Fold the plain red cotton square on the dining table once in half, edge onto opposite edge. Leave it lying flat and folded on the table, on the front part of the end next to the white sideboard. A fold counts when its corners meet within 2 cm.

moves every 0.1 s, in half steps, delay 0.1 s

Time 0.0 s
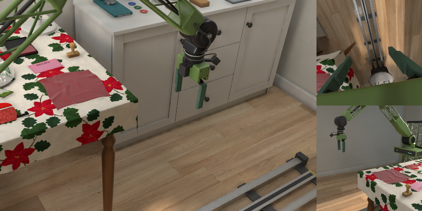C535 R540694533500600500558500419104e462568476

hold
B499500505
B498500516
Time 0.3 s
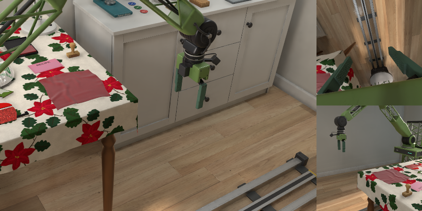C535 R540694533500600500558500419104e462568476

B497500531
B495500546
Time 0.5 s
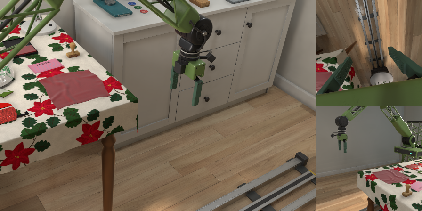C535 R535694539500600500561500421104e460568478

B493500557
B492501565
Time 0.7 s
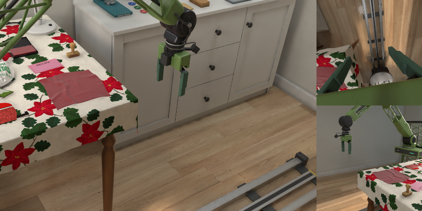C535 R521694553500600500567500426104e452568485

B492501569
B493501568
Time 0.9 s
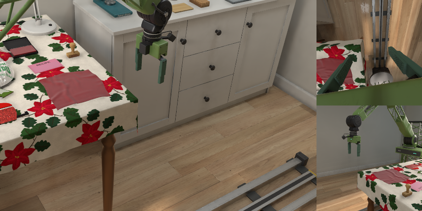C535 R501694570500600500574500433104e440568495

B494502564
B494502556
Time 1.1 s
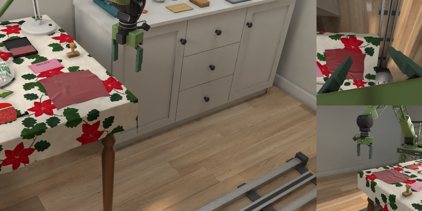C535 R485694582500600500579500439104e427568504

B495502545
B497501531
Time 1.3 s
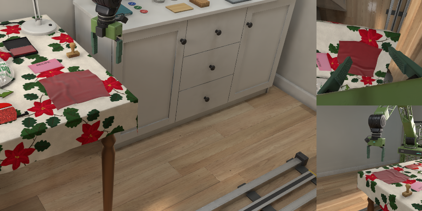C535 R461694596500600500585500448104e414568511

B499500516
hold
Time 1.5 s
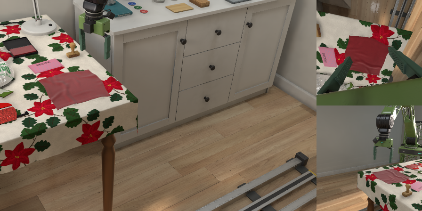C535 R452694601500600500588500452104e406568515

hold
hold
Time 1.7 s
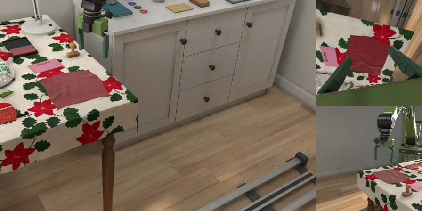C535 R451694601500600500588500452104e405568515

hold
R498500501500502500460
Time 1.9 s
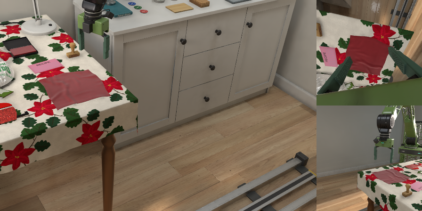C535 R452694601500600500588500452104e406568515

R492504512500510500460
R483510526500520500460
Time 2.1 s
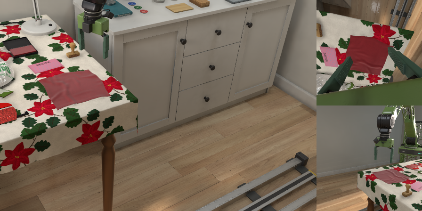C535 R451694601500600500587500450097e406568515

R475520535500528500460
R472526540500532500460
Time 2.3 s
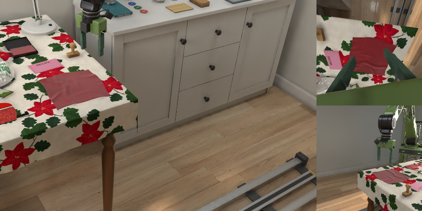C535 R449695605500600500582500442070e405569517

R468536543500532500467
R470548542500532500500
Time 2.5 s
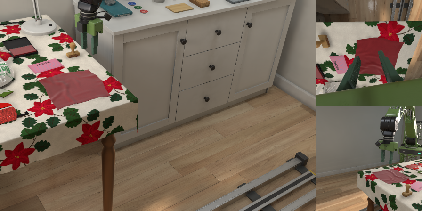C535 R446698608500600500576500435048e403572521

R472566538500530500500
R476582531500526500500
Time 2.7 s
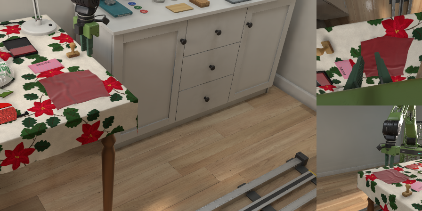C535 R442705614500600500565500424030e402577525

R487584519502516499500
R495574507502506499500
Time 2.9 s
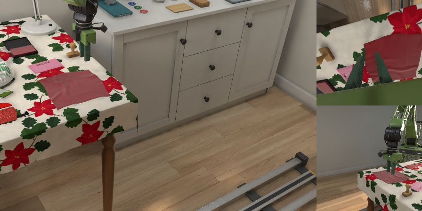C535 R440714617500600499558499418030e401583530

R498544501
hold
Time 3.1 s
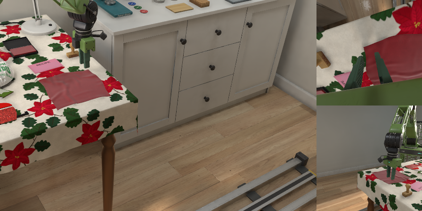C535 R440720617500600500557499418030e402588533

hold
hold
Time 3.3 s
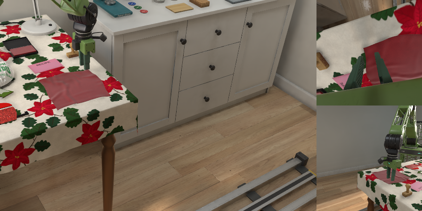C535 R440722617500600500557500418030e402589533

hold
hold
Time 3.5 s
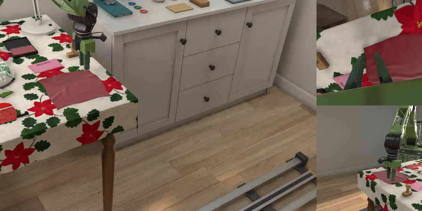C535 R440722617500600500557500418030e402589533

hold
R501500502
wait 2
